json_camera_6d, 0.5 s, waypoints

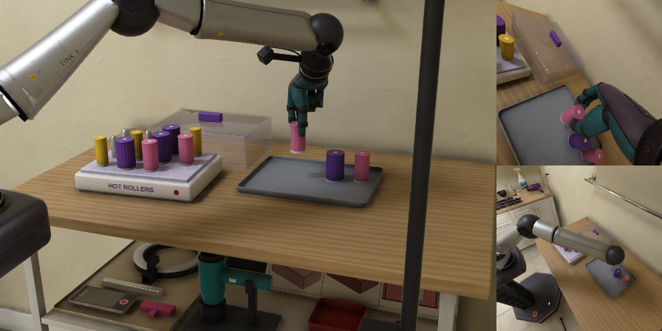R 108 -81 1314, 2 94 34, -14 -34 93, 24, tips 15 27 124, 23 68 125, 6 66 125, -10 42 56, -22 42 51. Base. Camera 488, -2 -94 -34
{"arm": {"position": [0.108, -0.081, 1.314], "rotation": [-0.990, 0.065, -0.128, -0.142, -0.336, 0.931], "gripper": 0.024, "thumb": [0.015, 0.027, 0.124], "index": [0.023, 0.068, 0.125], "middle": [0.006, 0.066, 0.125], "ring": [-0.010, 0.042, 0.056], "little": [-0.022, 0.042, 0.051]}, "base": [0.000, 0.000, 0.000]}

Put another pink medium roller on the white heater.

{"arm": {"position": [0.028, -0.164, 1.300], "rotation": [-0.968, 0.099, -0.231, -0.250, -0.319, 0.914], "gripper": 0.010, "thumb": [0.015, 0.040, 0.121], "index": [0.023, 0.062, 0.124], "middle": [0.006, 0.060, 0.122], "ring": [-0.010, 0.042, 0.056], "little": [-0.021, 0.041, 0.052]}, "base": [0.000, 0.000, 0.000]}
